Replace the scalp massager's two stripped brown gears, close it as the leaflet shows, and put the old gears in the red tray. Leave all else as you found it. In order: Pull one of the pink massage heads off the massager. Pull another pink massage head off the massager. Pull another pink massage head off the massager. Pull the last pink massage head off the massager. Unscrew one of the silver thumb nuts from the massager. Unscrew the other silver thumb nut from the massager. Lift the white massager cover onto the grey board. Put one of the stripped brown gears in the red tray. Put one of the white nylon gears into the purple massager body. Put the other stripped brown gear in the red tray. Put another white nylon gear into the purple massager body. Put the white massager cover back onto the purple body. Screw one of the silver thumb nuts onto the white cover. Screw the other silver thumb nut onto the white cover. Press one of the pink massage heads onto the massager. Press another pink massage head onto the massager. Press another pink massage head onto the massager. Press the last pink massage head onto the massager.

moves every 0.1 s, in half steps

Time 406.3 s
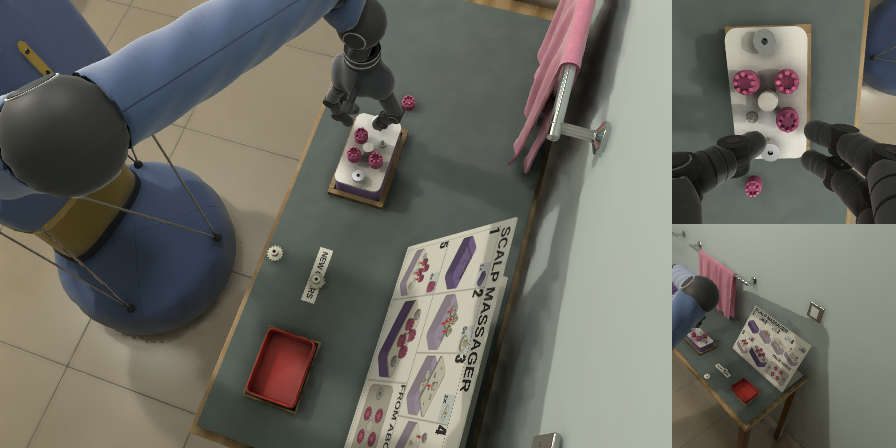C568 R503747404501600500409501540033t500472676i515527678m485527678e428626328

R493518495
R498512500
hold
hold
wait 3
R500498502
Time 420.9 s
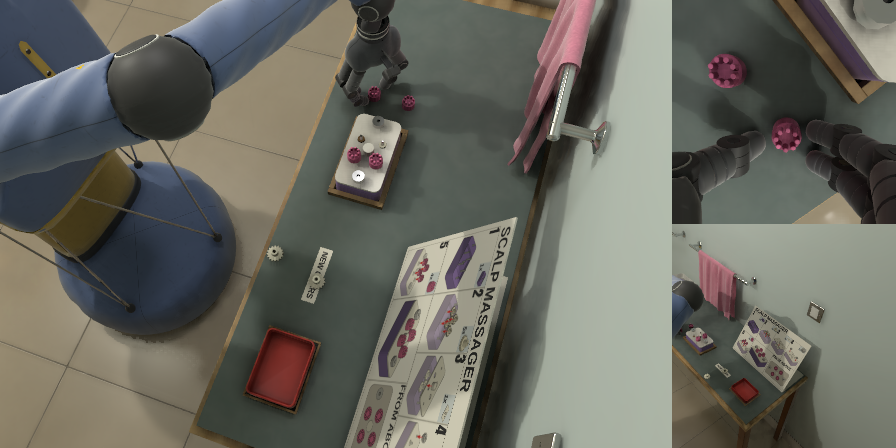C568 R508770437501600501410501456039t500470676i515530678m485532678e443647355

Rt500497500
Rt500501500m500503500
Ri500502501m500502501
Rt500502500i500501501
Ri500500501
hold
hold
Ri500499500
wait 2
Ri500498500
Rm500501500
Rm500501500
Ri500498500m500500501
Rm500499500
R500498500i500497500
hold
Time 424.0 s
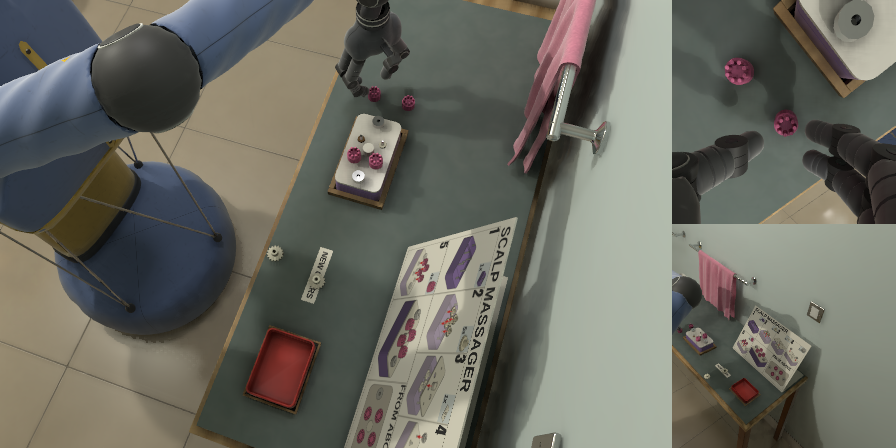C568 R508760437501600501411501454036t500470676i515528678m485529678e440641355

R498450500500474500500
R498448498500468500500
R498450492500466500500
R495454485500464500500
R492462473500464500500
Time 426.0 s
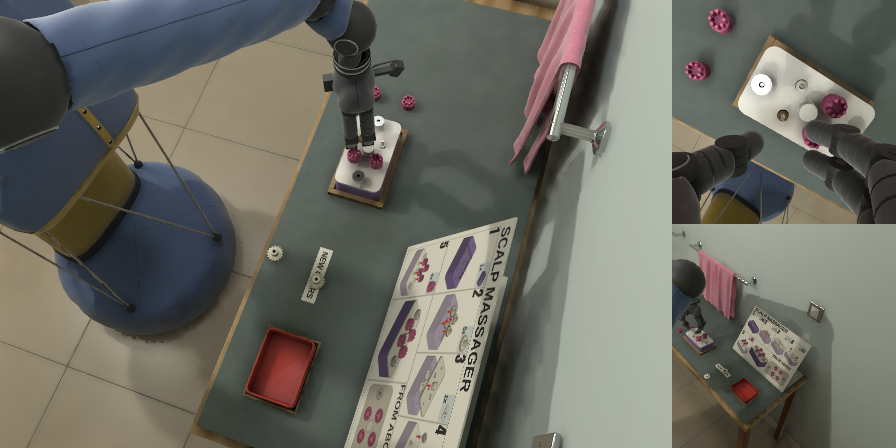C568 R498744400500600501518501402036t500470676i515528678m485529678e418612334

R488502464500476500500
R491504467500488500500
R492506473500496500500
R492512483
R496514493
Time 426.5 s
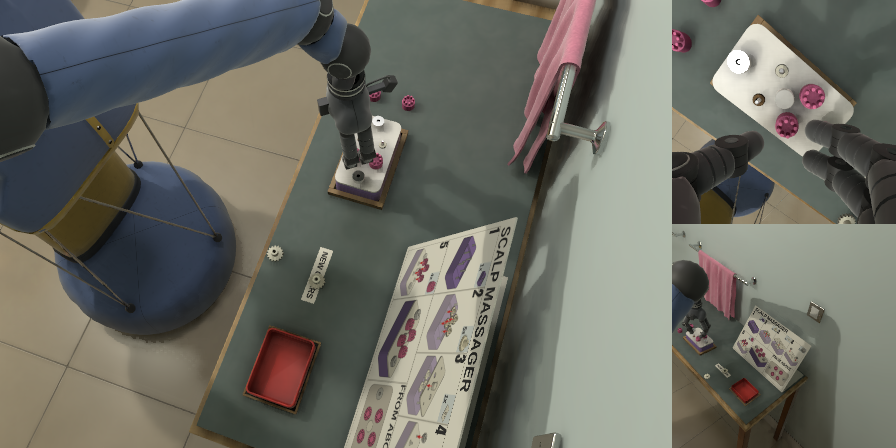C568 R496746392500600501530501404036t500470676i515528678m485529678e416610328

R498512500
R498508502
R498504502
hold
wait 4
R501500504
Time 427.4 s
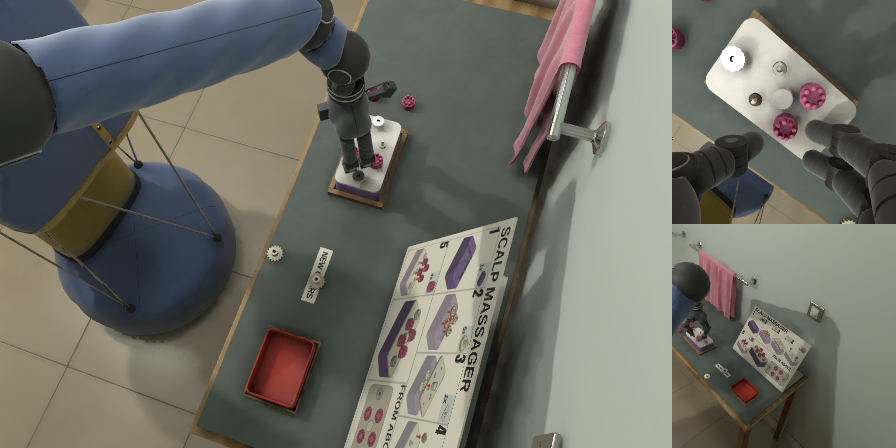C568 R496749391499600501529501404036t500470676i515528678m485529678e417611328

hold
hold
hold
Rt500503501i500495500m500495500
R496500501500498500500t500504501
R496502501t500505500i500495500m500495500
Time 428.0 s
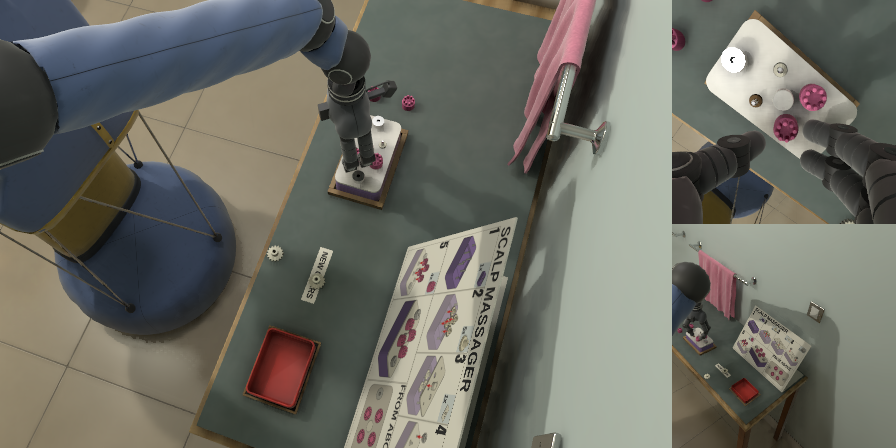C568 R496749391499600501530501405031t500472677i515525678m485525678e417612328

R496506501500496500500t500503499i500497499m500497499
R496508501500496500500t500508497i500494498m500494498
R496510501500496500500t500501500i500499500m500499500
R496510501i500501501
R497510503
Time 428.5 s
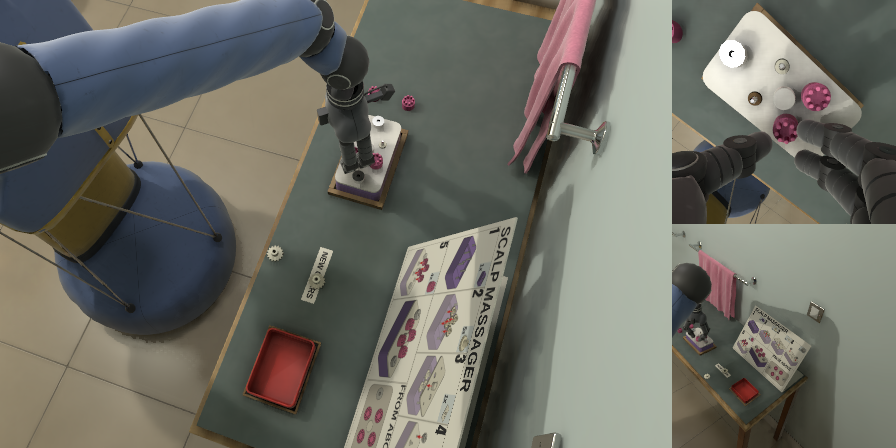C568 R495752391499600501533501406022t500477676i515521678m485522678e418613328

R498510502
R498510502
R498510502
R498508502
R498508502
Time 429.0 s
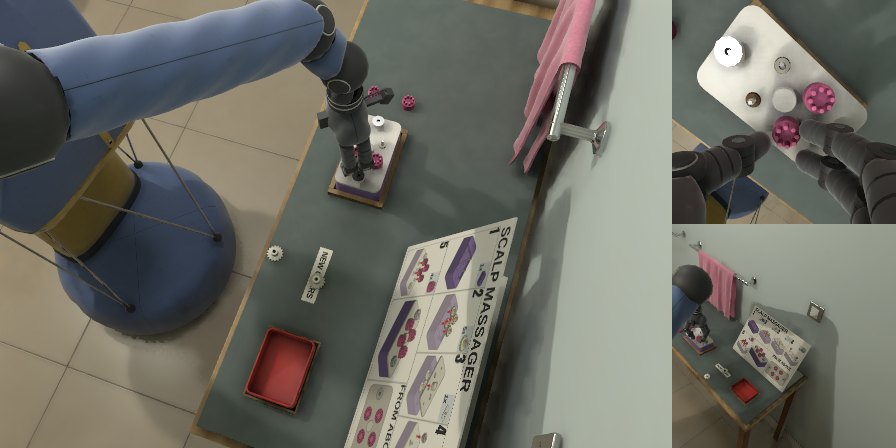C568 R495755391499600501533501405024t500476676i515523678m485522678e419614328

R498506502
R498504502
Ri500498499
hold
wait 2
R498500502
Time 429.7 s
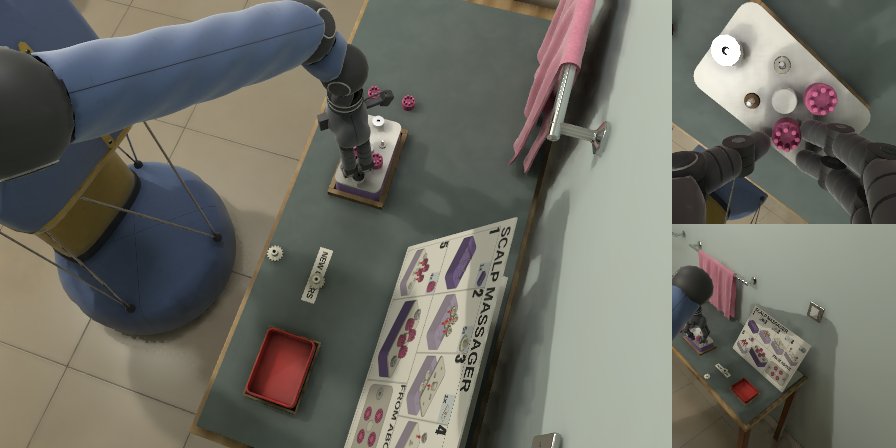C568 R495756391499600501533501405024t500476676i515524678m485522678e419615327

R498502502i500497499
R498504502
Ri500497500
R498502502
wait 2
Rt500519495i500502500
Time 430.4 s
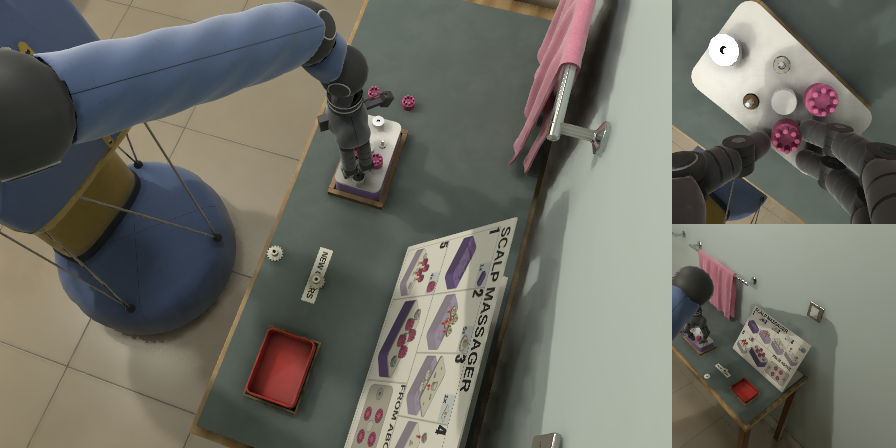C568 R495757391500600501533501405023t500477676i515523678m485522678e420615327

Rt500526487
Rt500525486i500487497
Rt500525485i500481493
Rt500524484i500479493
hold
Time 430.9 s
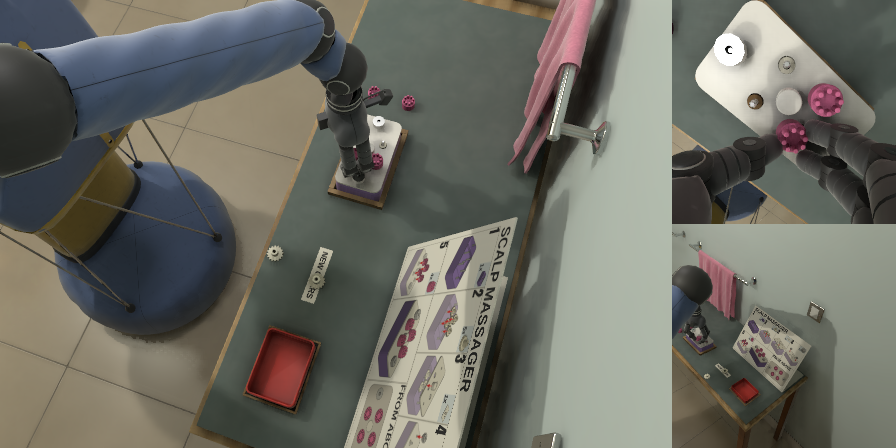C568 R495757392500600501533501406014t500488672i515526678m485522678e420615328

hold
R501500496500500502500i501478493
Rt500522486i501478493
hold
R499502496
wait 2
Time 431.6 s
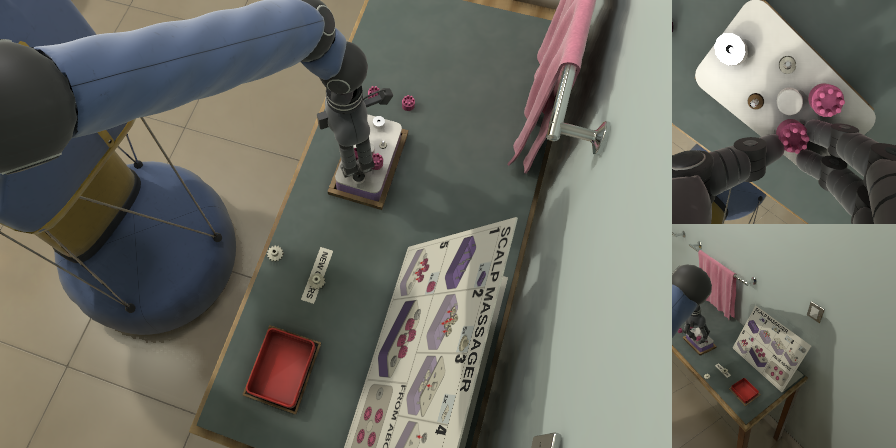C568 R495757392500600500533500406014t500489671i515527678m485523678e420615329

R499500496503500497500
R499500494507500494500
R499500494509502494500
R499500494509502494500
R501500496508500492500
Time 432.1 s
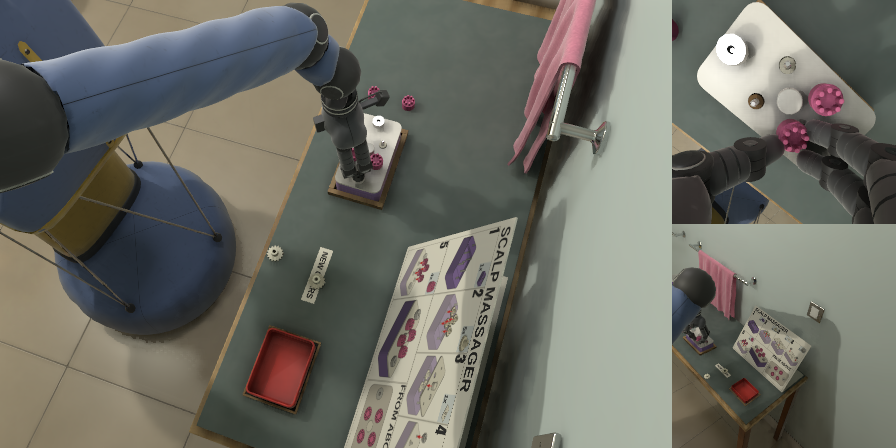C568 R495757391503600503533502406014t500489671i515527678m485523677e418615324

R499500496508500492500
R499500496508502492500
R499500496508502492500
R499500496508500490500
R499500496508500490500m500501502
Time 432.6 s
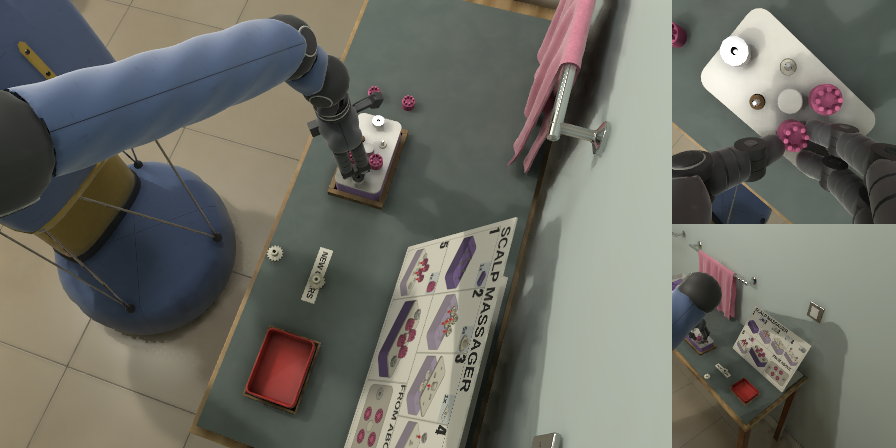C568 R495756391509599508534504406013t500489671i515528679m485522676e416615317

R499500496510502492500
R502502498510502492500
R502502498510502490500
R502502498508502490500
hold
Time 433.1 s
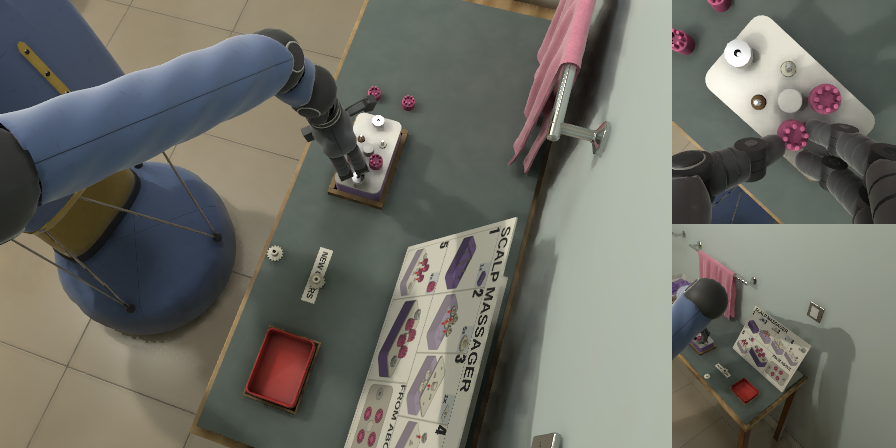C568 R494756391517598514534508406013t500490670i515528679m485522676e414616310

R502502500
R502500500
R502498500
R502496500
R502494500e495500489
R502492500
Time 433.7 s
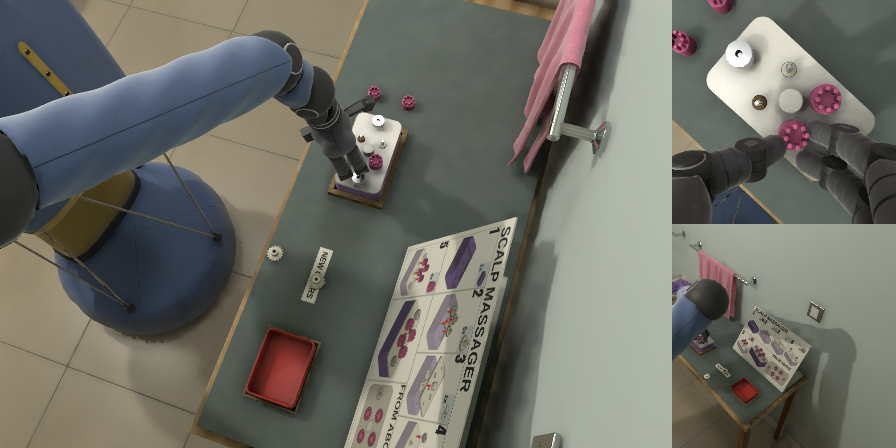C568 R494756391517597514534508406012t500491670i515529680m485522677e413616309

R502492500
R502492500
R502492500
R502492502i500475491
R502494502t500518489
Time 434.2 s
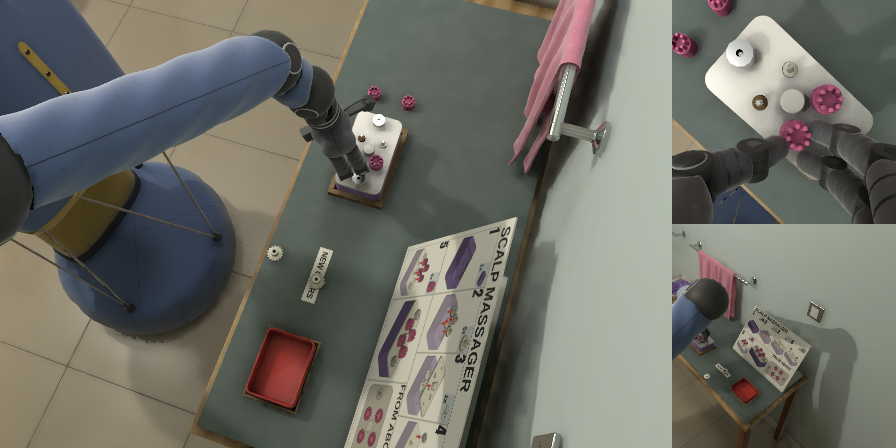C568 R494754391517597515534508406011t500492669i515530680m485522677e413615309

hold
Ri500474490
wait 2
R500498502502500498500
hold
R501498504
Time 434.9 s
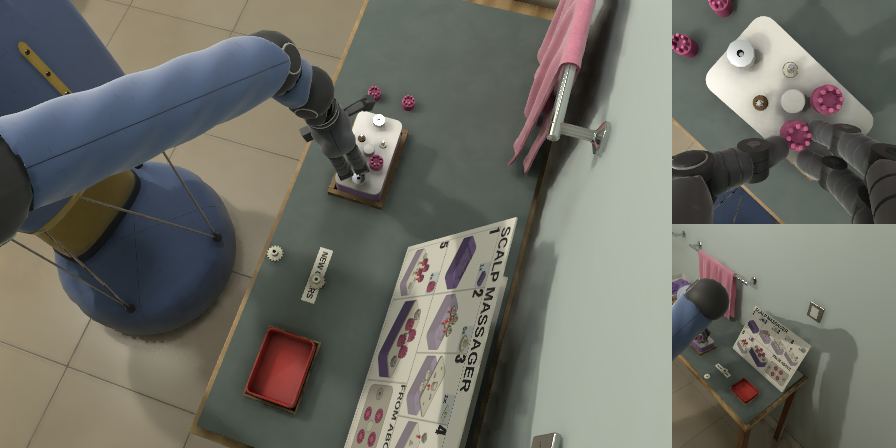C568 R494754391518597515534508406011t500493669i515530680m485522677e413615309

R503500505
R503500505
R503500505
R503502505
R501502506
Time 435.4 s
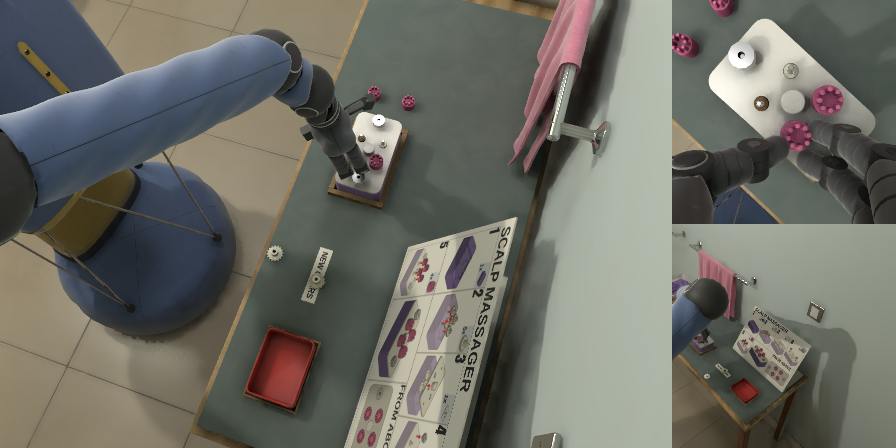C568 R494755392517597515534508406011t500493669i515531680m485523677e413616310

R503502505
R503502503
R503502503
R500502502
R501504504
hold
